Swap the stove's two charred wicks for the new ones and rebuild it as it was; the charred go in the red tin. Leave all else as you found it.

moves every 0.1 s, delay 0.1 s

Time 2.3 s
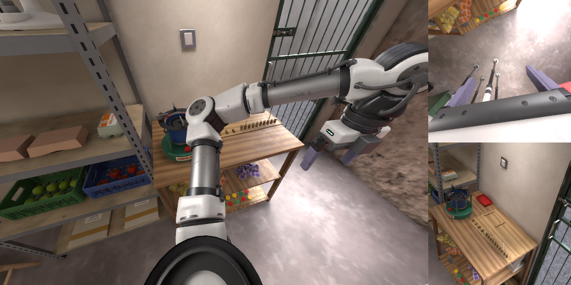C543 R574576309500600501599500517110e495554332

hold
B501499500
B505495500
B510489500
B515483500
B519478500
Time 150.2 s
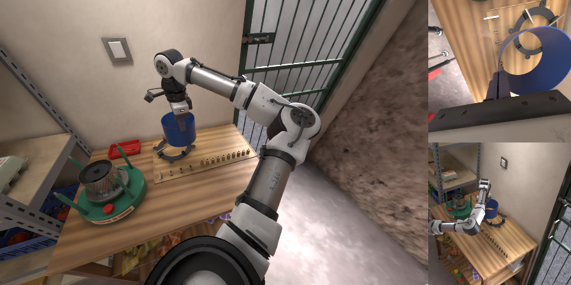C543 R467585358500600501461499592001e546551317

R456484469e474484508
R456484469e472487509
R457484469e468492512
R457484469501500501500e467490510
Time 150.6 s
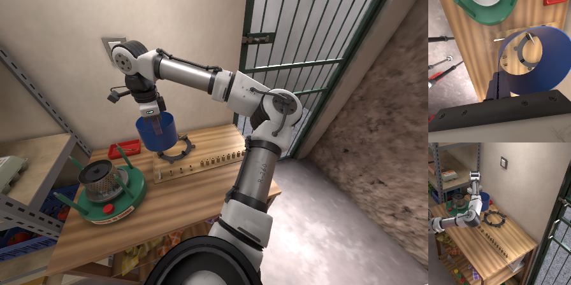C543 R449579345500600501461499592001e535544320

R456485469e466486507
R456485468e464483504
R456484469e461483502
R456485469e459486501
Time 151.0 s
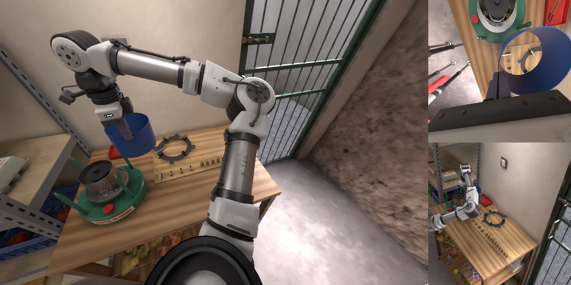C543 R431573331499600502461498592001e520539323

R456487468e457492502
R456493468501500501500e456497503
R457502469e454508507
R461518472
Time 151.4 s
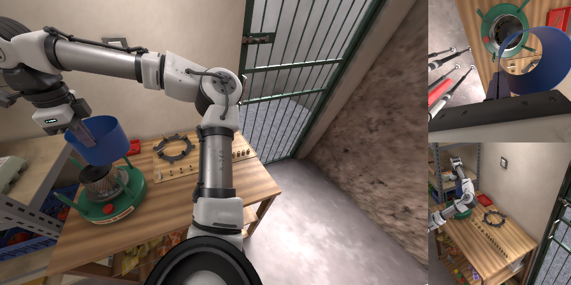C543 R413569318499600502461498592001e502535324

R468534477
R479545485
R488551491e492520508
R495551496e499520508
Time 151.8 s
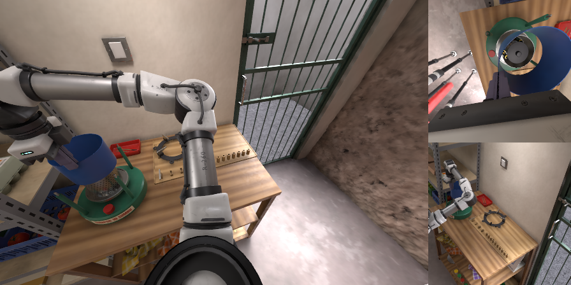C543 R401584309499600502461498592001e489542327

R499547499e502520508
R501536500e502516506
R501524500e501510504
R500511500
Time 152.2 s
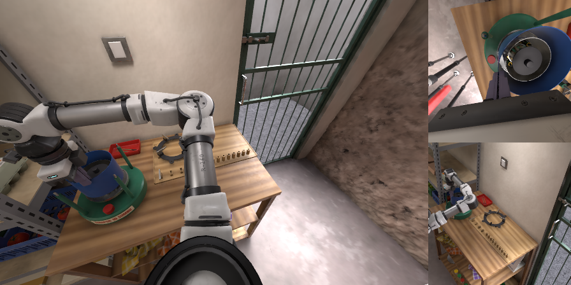C543 R401601309499600502461498592001e488549330

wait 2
R500499500
hold
R500502501
R500504502
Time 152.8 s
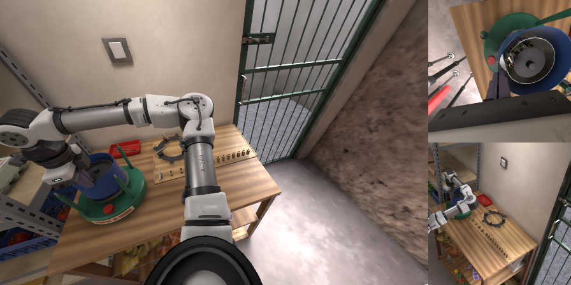C543 R401603309499600502461498592001e488551331

R500505502
R500505501
R500505500501499500500
R500506499
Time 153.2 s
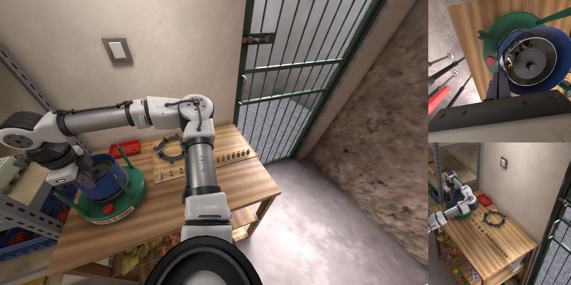C543 R401606309499600502461498592001e488552331

R500505499
R501503500
hold
hold
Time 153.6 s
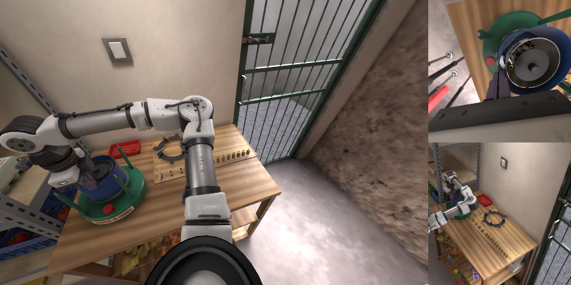C543 R401607309499600503460497592001e488553331

hold
R500500500500500500512
hold
hold
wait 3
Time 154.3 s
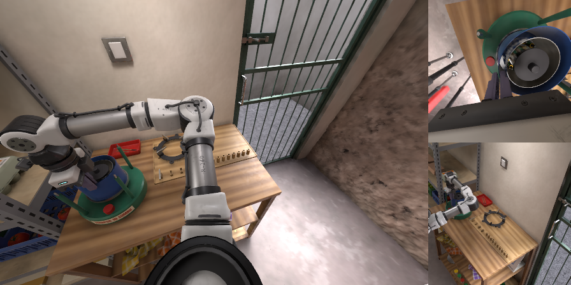C543 R401607309499600502460497592012e488553332

hold
hold
R500491500500500500523
R500480501
R504467506e506484495
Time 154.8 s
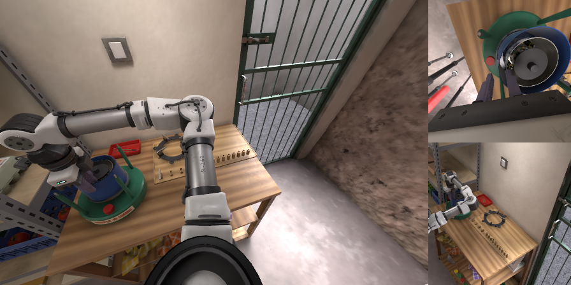C543 R401605309499600503460497592034e488553331

R510463513500498500500e513483495
R520480526501496501500e525495500
R529503537501494501500e535511505
R533520542501493500500e539519506
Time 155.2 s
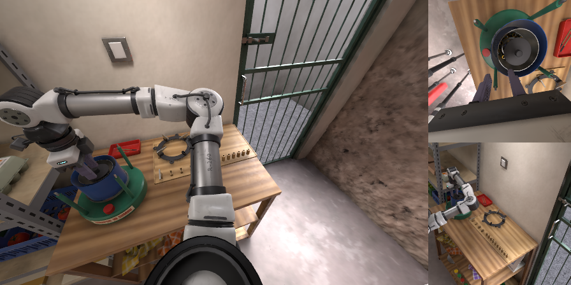C543 R406595317498600503457496590036e494548330

R533525541501492500500e538520504
R532526540501493500500e536520502
R532526540501493500500e535520500
R532527541501493500500e534519498
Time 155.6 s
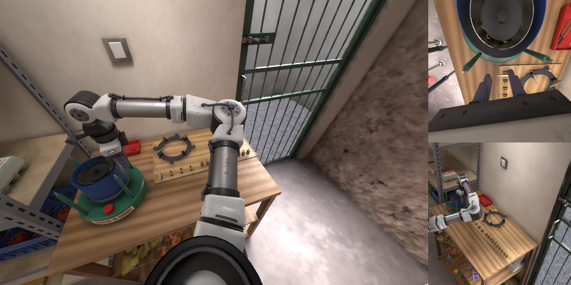C543 R420605334497600504447495585036e510556332

R532526541501493501500e532519497
R533526540501493500500e530519496
R532526540501493500500e525519496
R532527540501493500500e523518495
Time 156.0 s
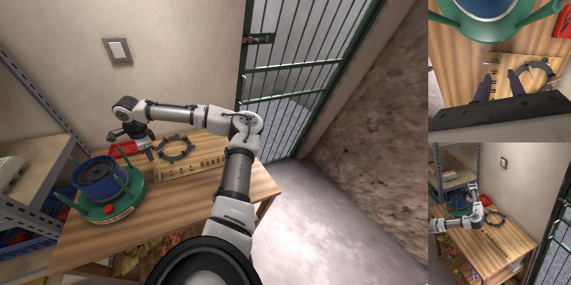C543 R433616351495600505439493579036e523564331

R532526541502493501500e522516494
R532526540502493501500
R532525540501493500500
R531525538501493500500
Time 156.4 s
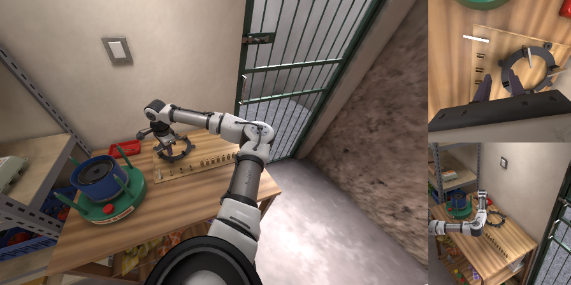C543 R446626368493600506431491572036e532572329

R528523535501494500500
R522518527501495500500
R514512518501497500500e504504498
R507506509
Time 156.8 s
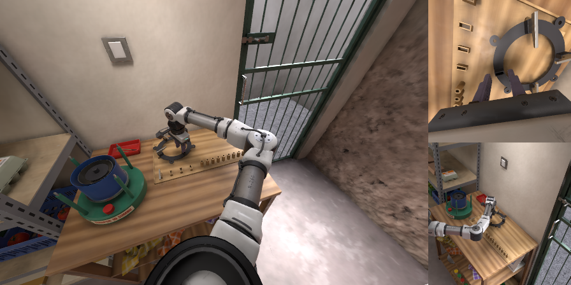C543 R456635381493600506425490566036e536578327

R502501503
hold
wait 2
R499508500
R499518500500499500500
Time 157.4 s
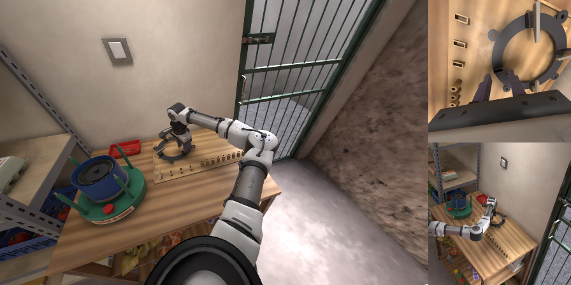C543 R457636383493599507425490566036e536578327

R499525500
R500526500
R500523500e499511500
R500519500e499508500
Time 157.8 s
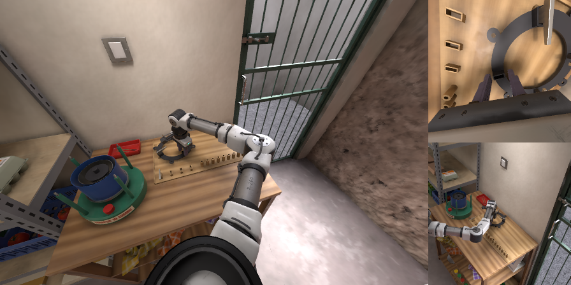C543 R457645383492600507425490565036e536583327

R500511500e501503499
hold
hold
hold
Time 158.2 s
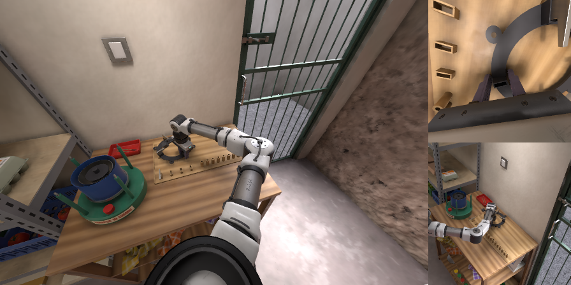C543 R457650383492599507425490565036e536585327

R500500500500500500464
hold
hold
hold
hold
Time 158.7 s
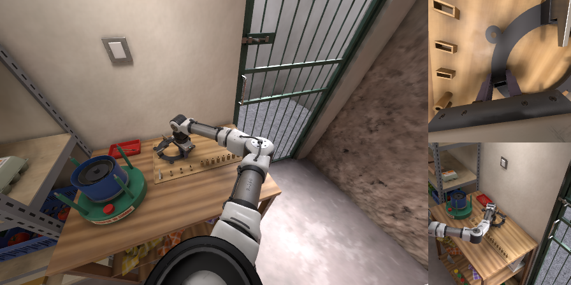C543 R457650383492599507425490565027e536585327

hold
hold
hold
R500491500
R500481500
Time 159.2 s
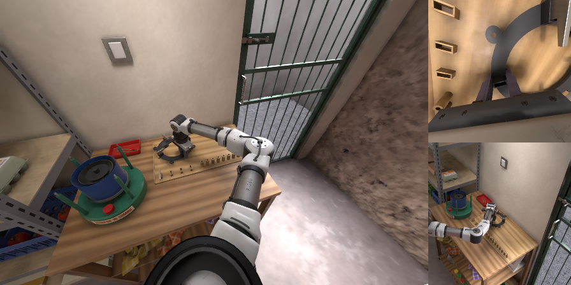C543 R457650383492599507425490565027e536585327

R499465501
R499453500
R499446500e503472498
R498445499501499501500e500470499
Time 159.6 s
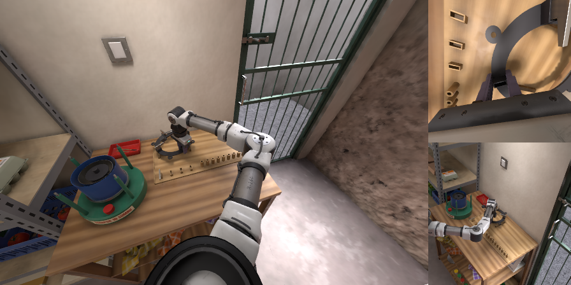C543 R457638382493600506425491565027e536580328

R495444495501497501500e498472499
R490445490501493501500e495474500
R484451484501489501500e493477500
R479455479500486501500e490479501
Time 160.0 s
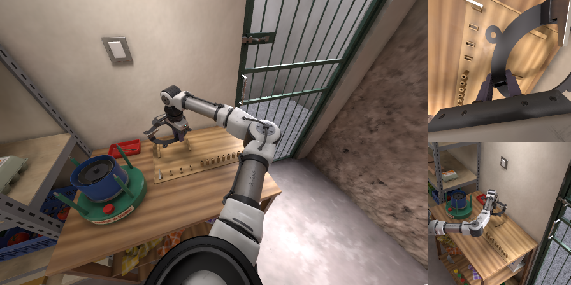C543 R455615380493600506421491561027e534568327

R476463474500484501500e490484501
R474471472500482501500e489488502
R474480472501481501500e489493503
R473485472501481501500e489495503
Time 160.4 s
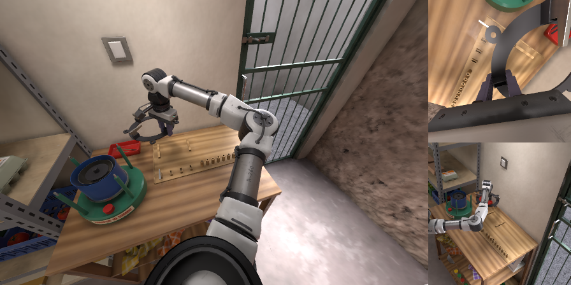C543 R446600370492600504409491542027e530560328

R473490471500482501500e487497504
R473491471500482501500e486498504
R473493471500482501500e485498504
R473495471500481501500e485500504
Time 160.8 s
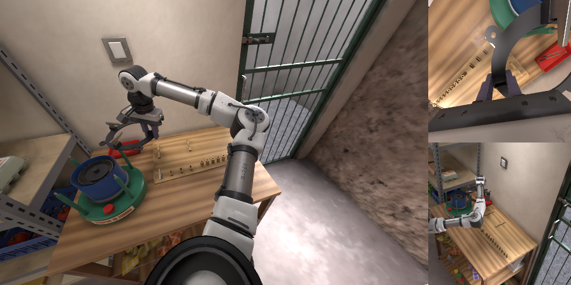C543 R435595358491600502402491516027e524559330

R474495471500481501500e482501505
R474495472499481502500e483500504
R474494471499482502500
R474495471500482501500
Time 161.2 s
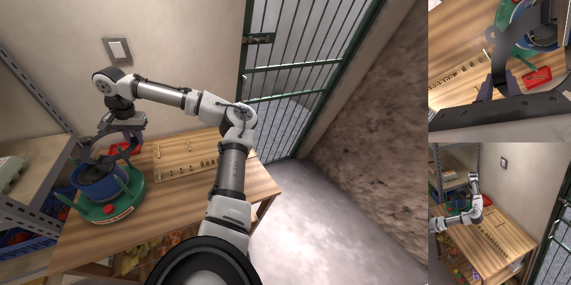C543 R424594346491600499401491488027e516558331

R475499473500483501500
R478505476500485501500
R486511485499490501500
R493514493499495501500e498508502
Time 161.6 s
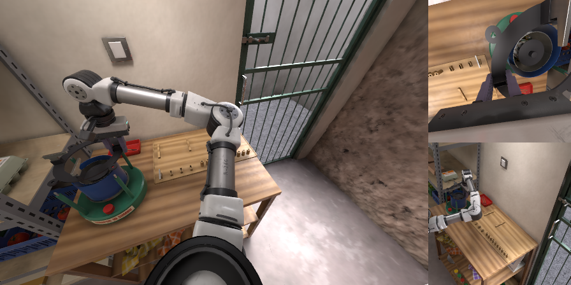C543 R414594335492600497407491464027e507559333

R498510498e503505501
hold
R500499500500500502500
hold
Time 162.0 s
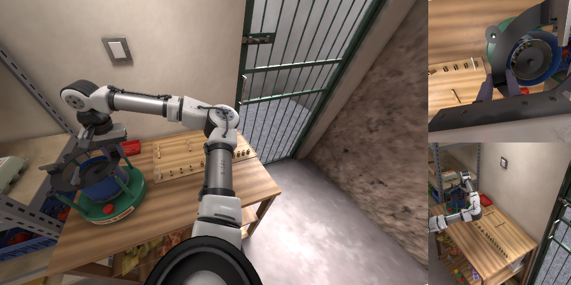C543 R413598333492600496409491460027e505561334

R500498500499500502500
hold
R499500500500501502500
R498502500500501503500
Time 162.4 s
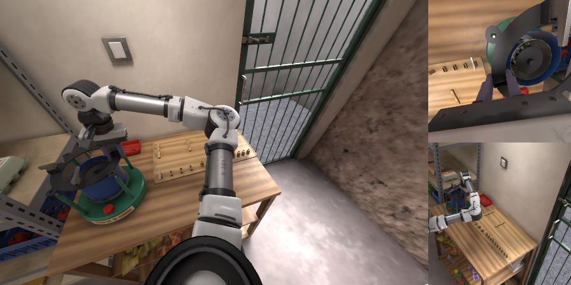C543 R413598333491600496409490460027e506561334

R499504500
R500505500
R500505500500500502500
R499505500
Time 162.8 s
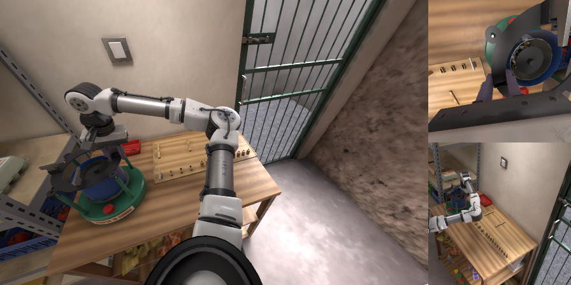C543 R412600333489599497409489461027e507563334

R500505500
R500505499
R500505499
R500505499
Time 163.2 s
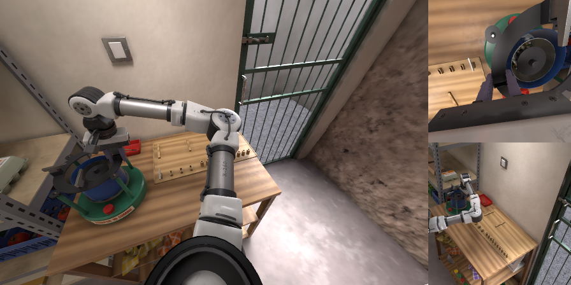C543 R412603333488599497409488461027e507564334

R500504499
R500502499
hold
R500499500
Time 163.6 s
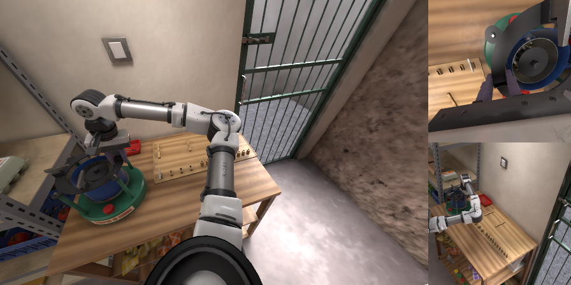C543 R412604333488599497409488461027e507565334

hold
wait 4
R499500499500500500510
hold
hold
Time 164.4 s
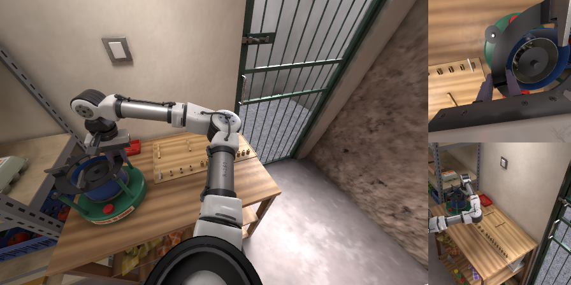C543 R412604333489599497409489461027e507565334

hold
hold
hold
hold
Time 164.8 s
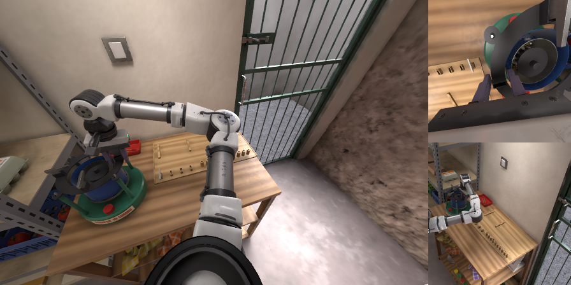C543 R412604333489599497409489461037e507565334

hold
R500490500500500500496
R501479500
R501464501
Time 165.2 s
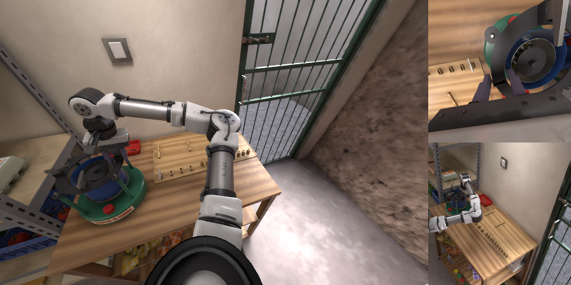C543 R412602333488599497409488461037e507565334

R503456503500500499500e497475495
R516469512500502497500
R530491521501503495500e519489495
R538516526501504494500e529493494
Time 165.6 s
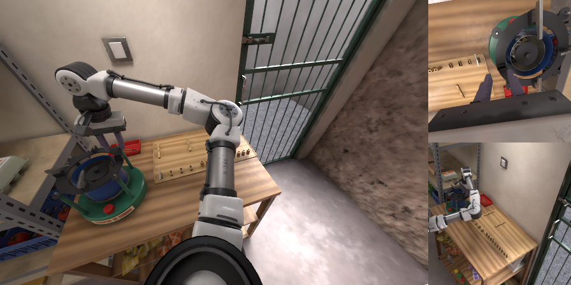C543 R417588336491600498408491462033e507557333

R537533526501504494500e530498494
R531544522501503495500e526510497
R525550517501502496500e521521500
R516554511e514525502
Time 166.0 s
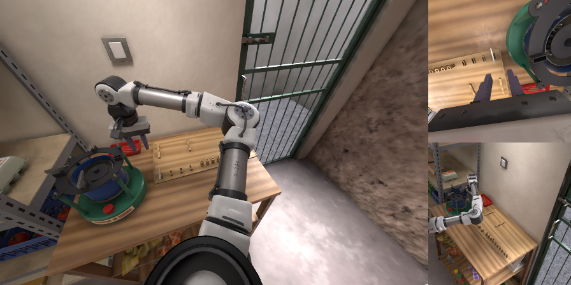C543 R430602346498600499406498467033e518557331

R509556506500501499500e508528503
R504555503e504528503
R501552501e503524502
R500540500e499519502
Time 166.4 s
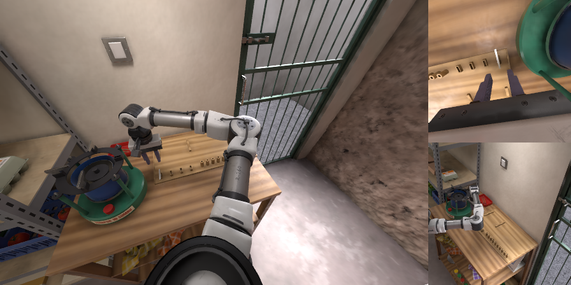C543 R434625349500600499405500468033e522568332

R500526499
R500512499501500500500
hold
R500500500
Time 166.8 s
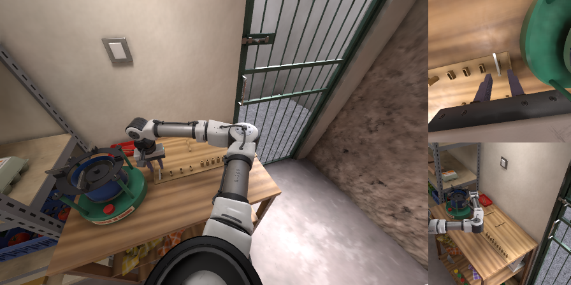C543 R434635348500600500405500468033e523575332

hold
R500501500
R501506499
R502512499
R502518499
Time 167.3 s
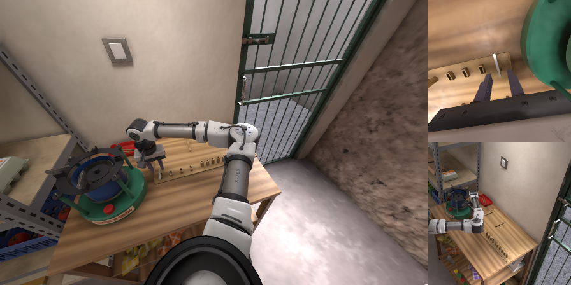C543 R434637348500600500405500468033e523576332

R501521499
R501520499
R500515500e500506500
R500509500e500502500
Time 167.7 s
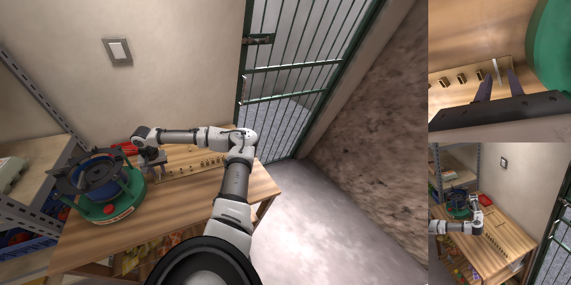C543 R435645348500600500405500468033e523580332

Re501498500
hold
hold
R500499500500500500467
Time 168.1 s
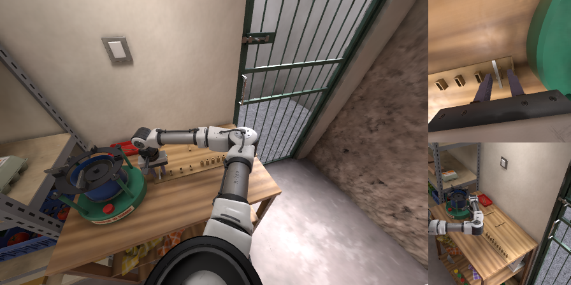C543 R435646348500600500405500468033e523579332

hold
hold
hold
hold
hold
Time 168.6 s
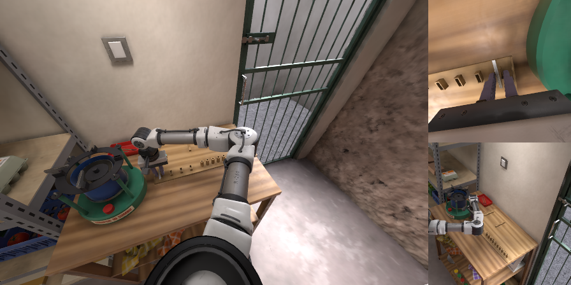C543 R435645348500600500405500468011e523579332

hold
hold
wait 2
R500491500
R499479500500501500500
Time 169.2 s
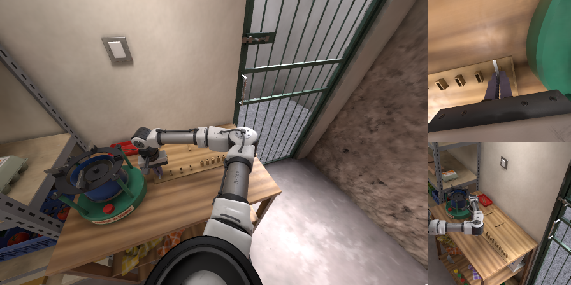C543 R435645348500600500405500468005e523579332

R498463499500504500500
R496453498500508500500e496476500
R493448495500513500500e493472500
R491450494500517500500e490473500
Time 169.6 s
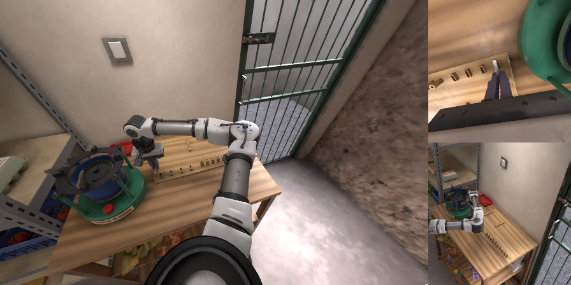C543 R433630347500600500403500476005e523573332

R490456493500519500500e491475499
R490463493500520500500e489477499
R489468493500520500500e489480499
R489471493500520500500e489483499
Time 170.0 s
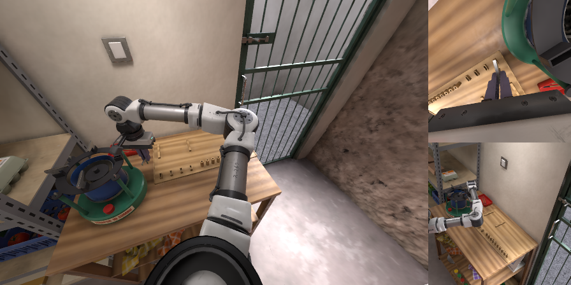C543 R429612344500600500400500503005e519563332

R490474493500520500500e489482498
R490474493500520500500e490481497
R489474493500520501500e489482497
R489475494500520501500e488483497
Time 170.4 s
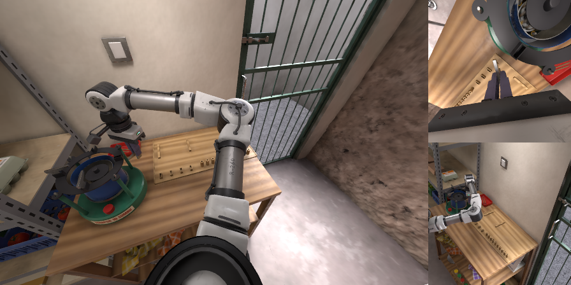C543 R425601341500600500405500532005e514555331

R489475493500520500500e489482496
R490475493500520500500e488481495
R490474493500520500500e489481494
R489474493500520501500e489482494
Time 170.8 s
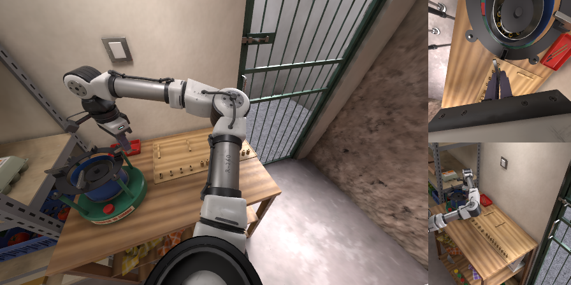C543 R421590338500600500418500558005e510547329

R489476493500520501500e489482494
R490478493500520500500e489484494
R490483493500520500500e487496499
R490490493500520500500e488503502
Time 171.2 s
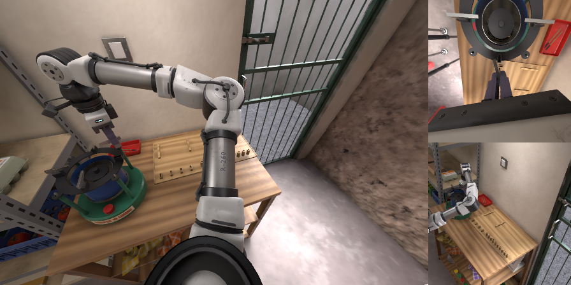C543 R416581335500600500438500579005e505540327

R490507494500518500500e492505503
R492520495500515500500e496505503
R495526497500509500500e500509504
R498522499e502509504
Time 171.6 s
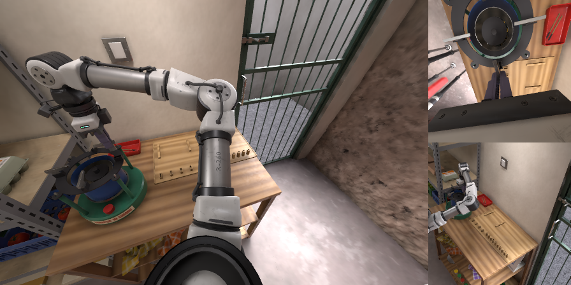C543 R413584333500600500459500591005e501542328

R500513500e502505502
hold
hold
R500500500
